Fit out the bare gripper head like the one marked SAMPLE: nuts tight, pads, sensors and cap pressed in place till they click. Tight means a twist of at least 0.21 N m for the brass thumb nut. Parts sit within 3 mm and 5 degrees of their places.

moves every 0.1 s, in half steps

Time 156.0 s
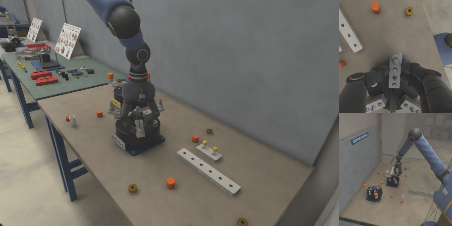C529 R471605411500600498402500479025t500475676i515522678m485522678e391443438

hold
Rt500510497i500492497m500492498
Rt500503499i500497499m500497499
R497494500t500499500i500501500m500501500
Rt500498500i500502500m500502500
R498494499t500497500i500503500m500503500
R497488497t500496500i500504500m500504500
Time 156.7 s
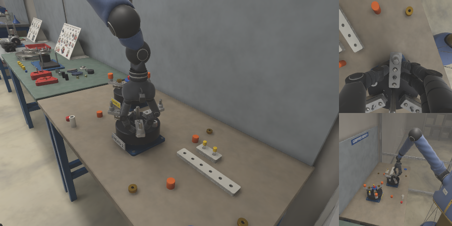C529 R471605411500600498402500479030t500472676i515524678m485525678e391442438

R497472497t500492500i500509500m500508500
R496456492t500495500
R499440470e483474473
R498436443t500499500e491470461
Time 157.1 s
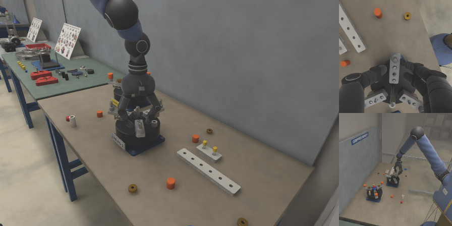C529 R471597408500600498402500479044t500466677i515532678m485532678e386438435

R498468415m500501500e521482460
R501510396e554502467
R504544393500500500500e580522473
R501560399500500500500e590532474
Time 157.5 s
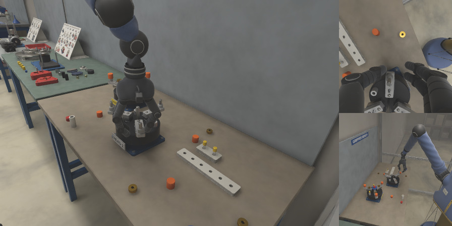C529 R472595391500600499402500479045t500466677i515533678m485532678e394436427

R499568405e596538473
R498572409
R496576421501500498500
R497574432
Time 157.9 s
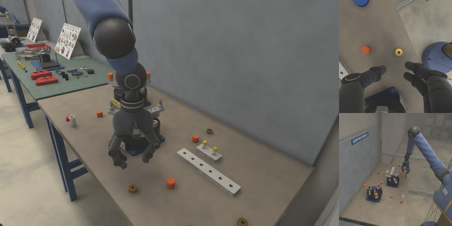C529 R472613370500600500402500478045t500466677i515533678m485533678e414445421

R497560453e572546477
R498542475e548534486
R496520492
hold
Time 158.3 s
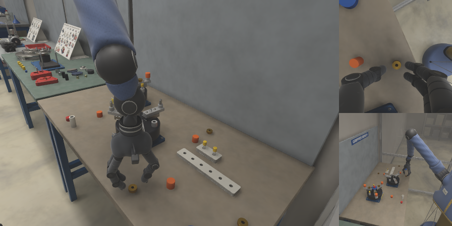C529 R472623363500600500402500478045t500466677i515533678m485533678e424451417

hold
hold
R500512497t500504500i500495500m500496500
R498526496t500505500i500494500m500495500
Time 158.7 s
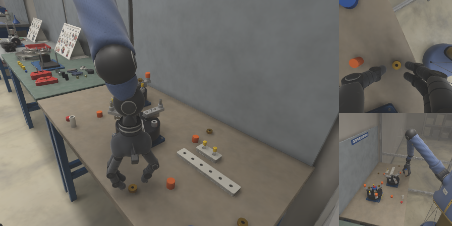C529 R472624363500600500402500478044t500466677i515533678m485532678e425452417

R497528495t500505500m500495500
R497524497t500505500i500494500m500495500
R496516499t500505500i500494500m500495500
R496510499t500505500i500494500m500495500
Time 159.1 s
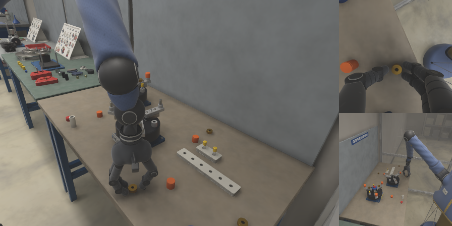C529 R472629363500600500402500478033t500472676i515526678m485527678e429456418

Rt500505500i500494500m500495500
Rt500505500i500495500m500495500
Rt500505500i500494500m500495500
Rt500499500i500494500m500495500
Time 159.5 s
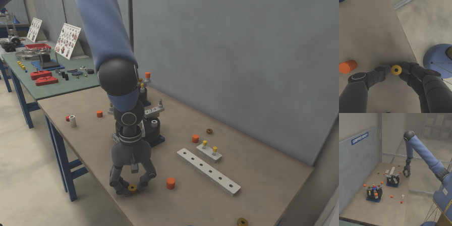C529 R472630363500600500402500479021t500478677i515521678m485520678e429457418

Rt500499500i500499500m500495500
Rm500494500
Rm500494500
Rt500505499i500495499m500498499
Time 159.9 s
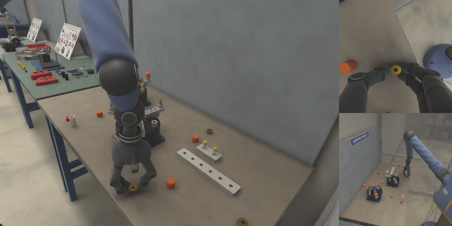C529 R472630363500600499402500478020t500476677i515520678m485516679e429457418

Rt500509497i500491498m500495498
Rt500513495i500489496m500492496
R498498499
Rt500512496m500491497
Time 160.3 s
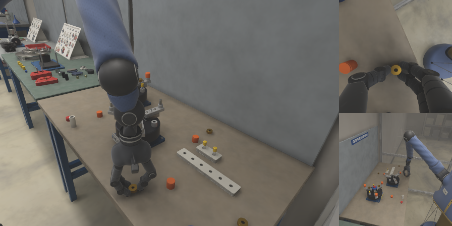C529 R472630363500600500402500478017t500478676i515519678m485516678e429457418

R498494499i500490497m500492497
R497480500e494492495
R496462502e481478497
R495436509500494500500e461464506
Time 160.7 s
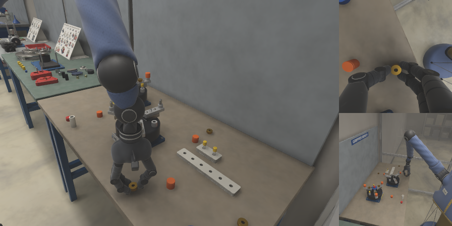C529 R472627363500600500402500479017t500478676i515519678m485516678e427454417

R496416520500490500500e443456515
R496408536499484502500e428454520
R497408550499480502500e421456525
R498412561499478502500e420464530
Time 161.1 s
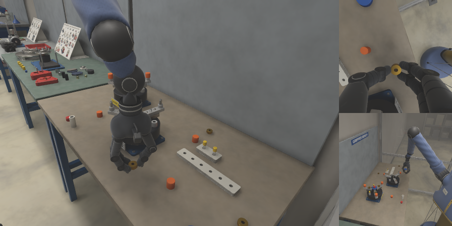C529 R471611369500600499405500470017t500478676i515519678m485516678e410443422

R497418568500474500500e425470531
R497428576499472502500e430478530
R496436583499468502500e435484531
R496444588499466502500e440490531
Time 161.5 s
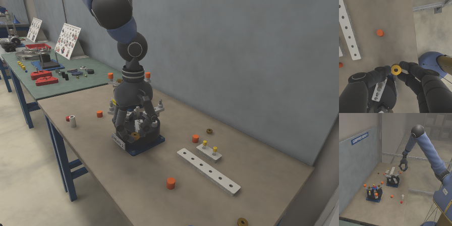C529 R471594386500600498414499449017t500478676i515519678m485515678e392437429

R497452594500464500500e449496530
R496466598502464501500e457504532
R496484598502464501500e470514535
R496514586500470500500e495526537
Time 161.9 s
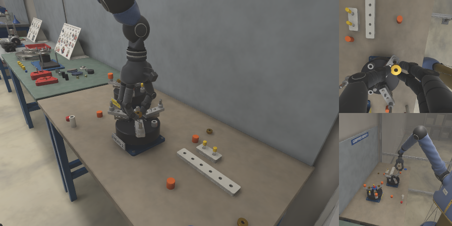C529 R471587407500600497430498429017t500478676i515519678m485515678e380437437

R496538567500476500500e513534537
R498544537502486501500
R498536512
R498518499
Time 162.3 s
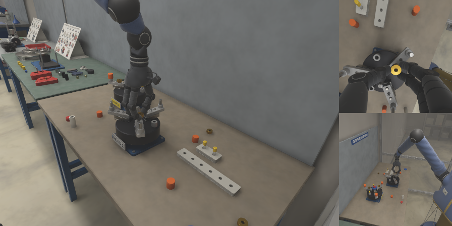C529 R471595417499600497439497421017t500478676i515519678m485515678e382443443

R496504499501500498500
R496496499
hold
hold
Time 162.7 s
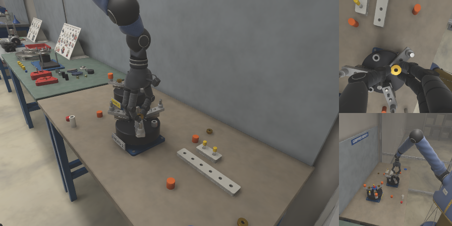C529 R471596417500600497439498421017t500478676i515519678m485515678e382443444

R497504497
R494512498500500497500
R494516498
R496514499498506499500
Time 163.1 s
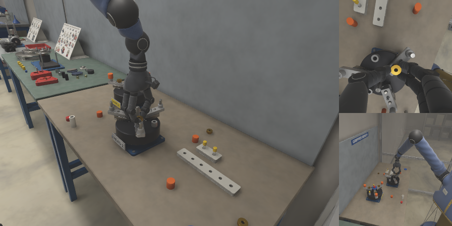C529 R470599417501600497439498421017t500478676i515519678m485515678e382445445

R497506497500538500500e520500488
R498500499500574500500
R498496496500590500500e524482465
R498496496500594500500
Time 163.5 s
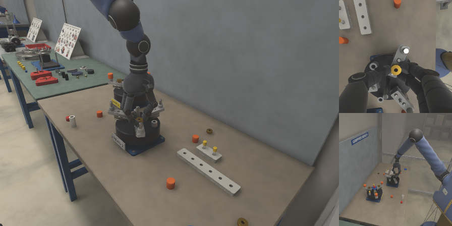C529 R471600416499600497411498455016t500478676i515518678m485515678e385442441

R498496496500594500500
R498496496500588500500e522486464
R495496496500556500500
R495496496500522500500
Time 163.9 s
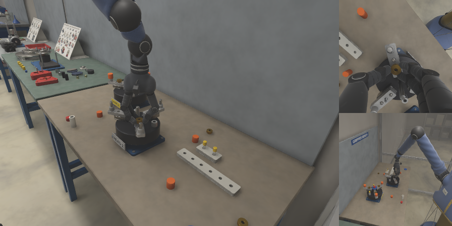C529 R471600416498600498401498511017t500478676i515518678m485515678e388438434

hold
hold
R490498497503498497500t500509497i500492497m500494498
R481498495504498495500t500503499i500497499m500498499
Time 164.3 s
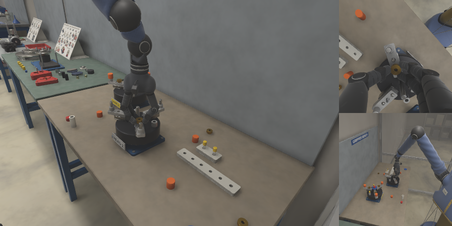C529 R471600416499600498401499513017t500477677i515518678m485515678e387438434

R467498480503490497500t500499500i500501500m500501500
R457498467501480498500t500500499i500504500m500504500
R456500463500476500500t500503499i500507501m500505501
R462498473499474502500t500505498i500506500m500506500e499500502
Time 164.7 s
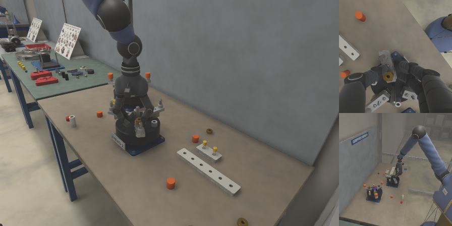C529 R465600411501600500400501503028t500468678i515519678m485517678e383437434

R464498490499474502500t500504498i500506500m500508500e496500505
R465500504499474502500m500507500e491504511
R485498518500474500500e494510516
R502496528502474501500
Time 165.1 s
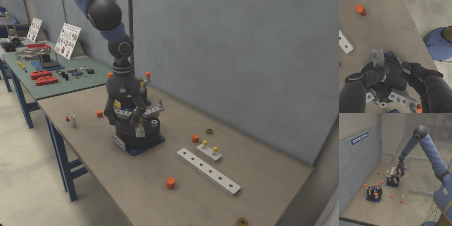C529 R459601411501600499401500485028t500475675i515525678m485524678e380436436

R513496537502474501500t500497500
R516498540500474500500t500491502
R519500537500474500500t500486504
R522500526500474500500t500483505
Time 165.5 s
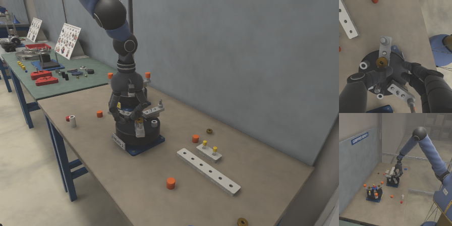C529 R461600419500600499405500468023t500480673i515525678m485525678e379439440

R530500507501476498500t500484505
R532496493501478498500t500496501e532510496
R521494476500484500500t500504500
R505494463500494500500t500507499
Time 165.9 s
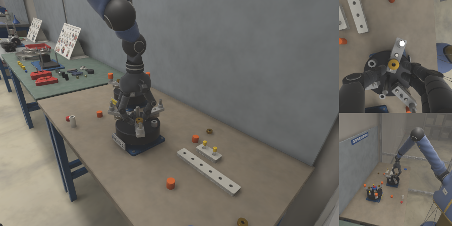C529 R468600418500600499411500454036t500467677i515525678m485525678e383440439

R496498455
R493498452t500506499
R486498454t500510498
R477496462t500514497e509498489
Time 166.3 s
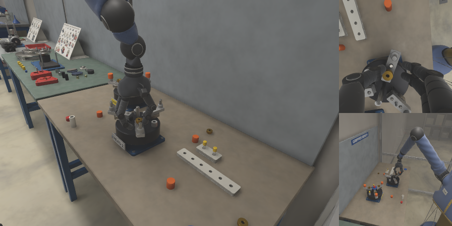C529 R468601409500600500411500454038t500465678i515525678m485525678e386440437

R466496479t500514497
R460496498t500511497
R469498518t500504499
R488498537t500497501
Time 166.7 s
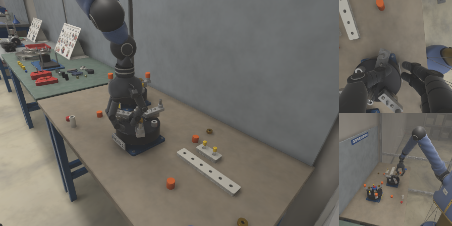C529 R461600408501600500411500454024t500479675i515525678m485525678e382438438

R498498543t500495501
R503498547t500491503e499506510
R511498543t500487504
R517500535t500484505
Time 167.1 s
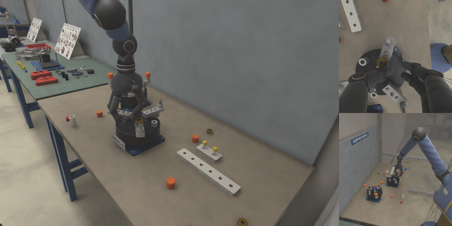C529 R461600417500600499411500454021t500482674i515525678m485525678e379439440

R530500517t500484504
R536498501t500490502
R524496478t500501500
R505496463t500505499
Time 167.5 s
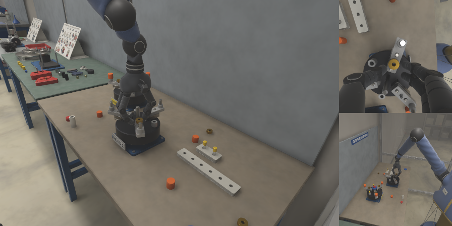C529 R468601418500600499411499454036t500467678i515525678m485525678e383441440

R495496454t500506499e523498482
R493496452
R486496454t500511498
R478496464t500514497
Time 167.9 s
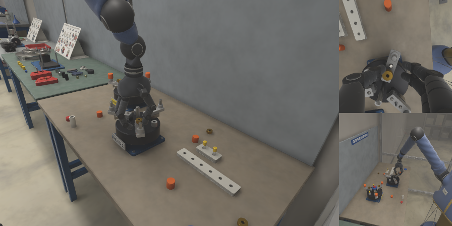C529 R468601409500600500411500454038t500465678i515525678m485525678e386439437

R464496480t500514496
R460496498t500510497
R469498518t500505498
R489498535t500497501e494504510
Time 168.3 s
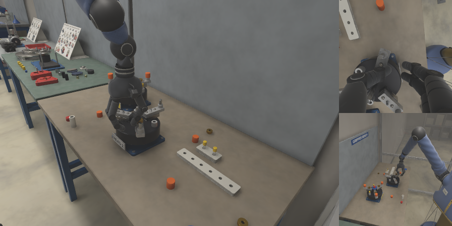C529 R461600408501600500411500454025t500478675i515525678m485525678e382439438

R498498543t500495502
R503498547t500491503
R510498545t500487504
R517500535t500484505
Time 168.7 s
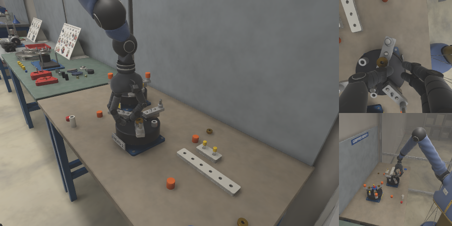C529 R461600417500600499411500454022t500481674i515525678m485525678e379440441

R530500517t500485504
R534498500t500493502
R522496480t500502499e534502484
R505494463t500505499
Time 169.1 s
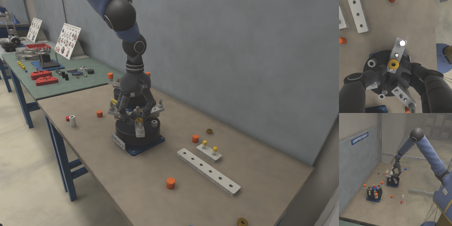C529 R468601418500600499411499454035t500468678i515525678m485525678e383441440

R497494453
R493496452t500506499
R486498454t500511498
R477498462t500514497
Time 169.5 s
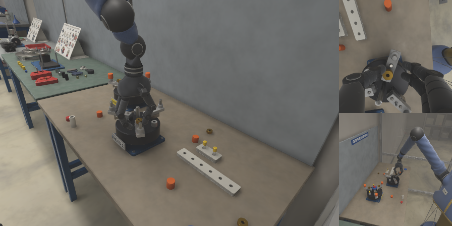C529 R468600409500600500411500454038t500465678i515525678m485525678e386440437

R464498480t500514497
R460496498e485498503
R467496517t500508497
R483498536t500504499
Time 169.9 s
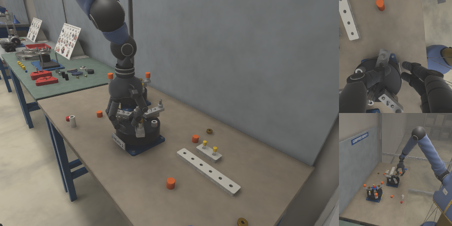C529 R461600408501600500411500454026t500477676i515525678m485525678e382438438

R497498544t500497500
R503500547t500493502
R511498543t500489503
R517500535t500486505
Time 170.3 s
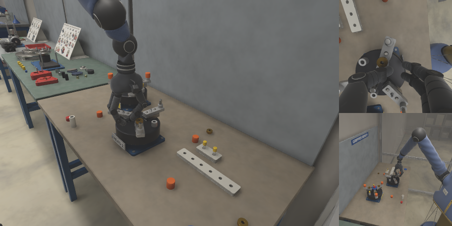C529 R461600417500600499411500454021t500482673i515525678m485525678e379440441

R530500517t500485505e529508496
R534498500t500492502
R522494480t500501500
R507494464t500504499
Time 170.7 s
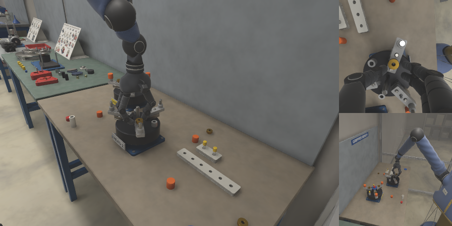C529 R468601418500600499411499454035t500468678i515525678m485525678e383441440

R496496455
R493498452t500505498
R486498454t500510497e519498487
R477498462t500514497
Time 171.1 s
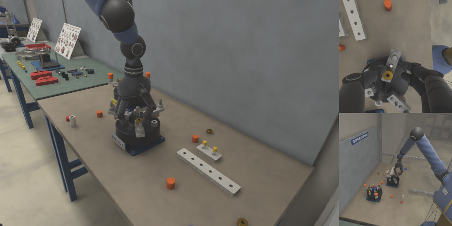C529 R468601409500600500411500454038t500465678i515525678m485525678e386440437

R466496479t500514497
R460496498
R469498518t500505499
R488498537t500497501
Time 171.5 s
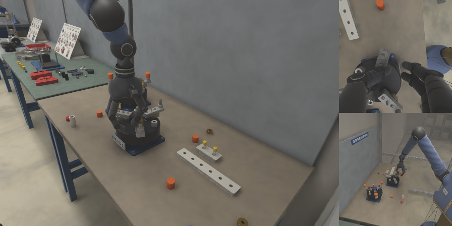C529 R461600408501600500411500454025t500478675i515525678m485525678e382439439

R498498543
R503498547t500492502e498506509
R510498545t500488504
R517500535t500485504
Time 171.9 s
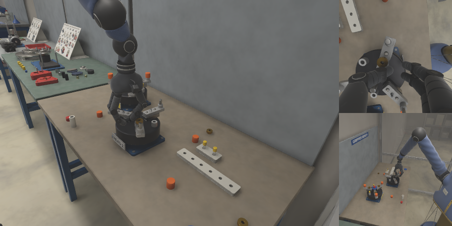C529 R461600417500600499411500454022t500481674i515525678m485525678e379440441

R530500517t500485504
R534498503t500492502
R521496497t500501500
R504494498t500505499
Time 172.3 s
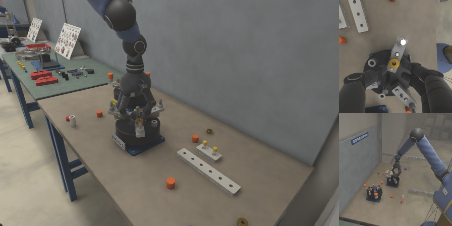C529 R468601419500600499411499454035t500468678i515525678m485525678e383441441

hold
hold
hold
hold
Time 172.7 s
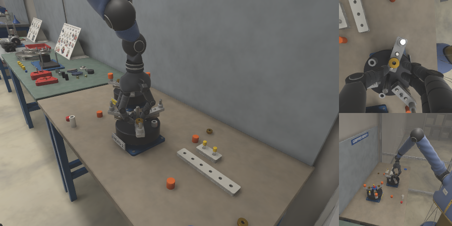C529 R467600419500600499411500454030t500473677i515525678m485525678e383441441

R498498480
R498496462
R497496453e525498482
R493498450t500505499
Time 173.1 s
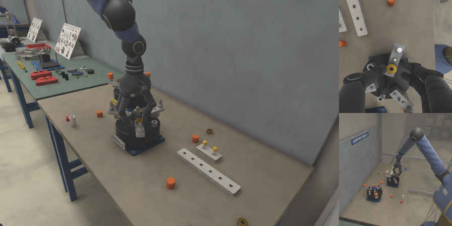C529 R468600414500600500411500454038t500465678i515525678m485525678e385440439

R486498452t500510498
R478498461t500513497
R464496480t500513497
R460496498t500507498
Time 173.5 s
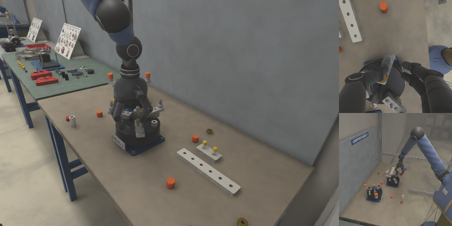C529 R465600406501600500411500454031t500472677i515525678m485525678e384439438

R469498518t500504499
R489498535t500498501e492504509
R498498543t500496501
R503498547t500493502
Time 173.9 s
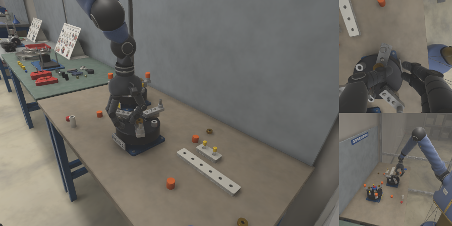C529 R460600412500600499411500454021t500482674i515525678m485525678e380439440

R510498545t500488503
R517500535t500486504
R530498517t500485504
R536498501502496501500t500493502
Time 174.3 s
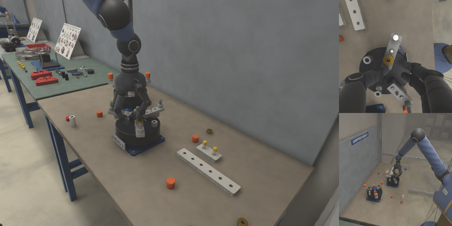C529 R464601419500600499411500454033t500470677i515525678m485525678e380441442

R528496482503480500500t500501500e536508491
R517496470500464500500t500505499e529510496
R513498482496456505500e527520512
R512504502494456508500e525530523
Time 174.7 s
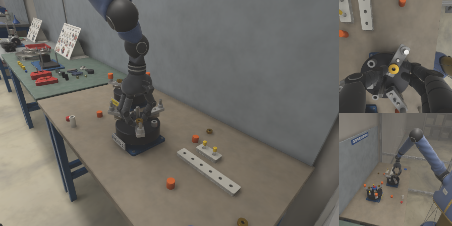C529 R469601416498600498424498436032t500471677i515525678m485525678e386443442

R508504506493472505500e517526520
R500500503496490502500
R497496500500498500500
hold
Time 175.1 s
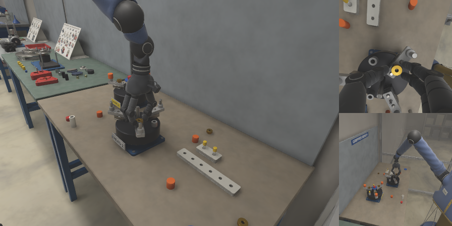C529 R471602417496600495433494426030t500473677i515525678m485525678e386446444

R497496497t500504500i500496500m500496500
Rt500505500
Rt500505500i500496500m500496500
Rt500505500i500495500m500496500
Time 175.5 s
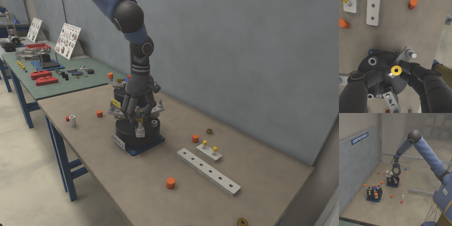C529 R471602417496600495433494426023t500477677i515522678m485522678e387446444

Rt500505500m500496500
Rt500499500i500499500m500496500
Rt500499500i500501500m500496501
Rt500502499i500499500m500501500
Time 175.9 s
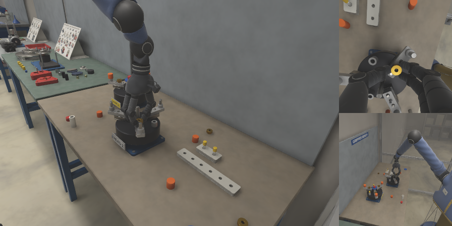C529 R471601417496600495433494426020t500477677i515521678m485519678e386446444

Rt500513495i500491497m500494497
Rt500521492i500485495m500488495
R498498499500506500500t500519493
R497496497500534500500t500520492i500484494m500487495
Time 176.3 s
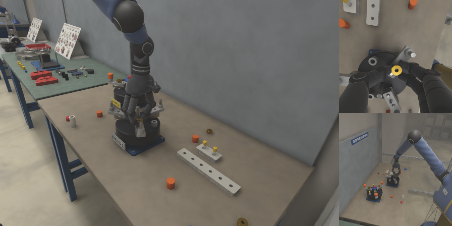C529 R471602417496600495431494428016t500480676i515520678m485517677e387446444

R498496496500564500500t500521491i500483494m500486494
R497496495500578500500t500522490i500482493m500484494e529480459
R497496495500582500500t500525488i500480492m500482492
R497496495500582500500t500527487i500479491m500481492
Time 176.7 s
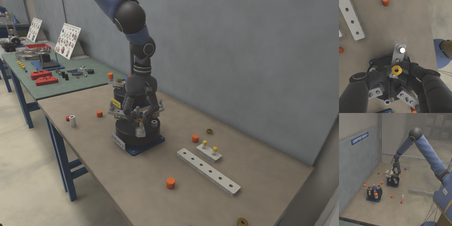C529 R471602416494600498404494471015t500480676i515519678m485516677e390441437

R497496495500576500500e524484460
R495496496500550500500
hold
hold
